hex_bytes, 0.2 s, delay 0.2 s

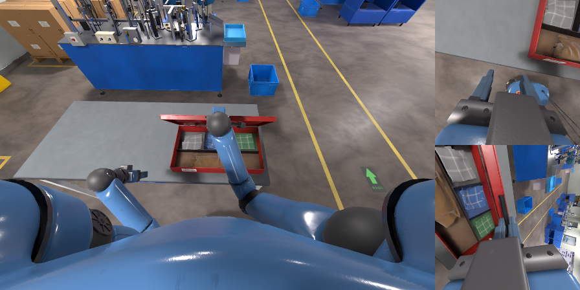R 4 494 460, 0 66 75, 1 -75 66, 10. L -379 665 250, 0 91 42, 100 0 0, 59. Base. Head 0 58. Camera 1671, 0 85 53, 100 0 0

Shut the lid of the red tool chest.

8007E67FD800800800EC4800800800800800800606800800800800800
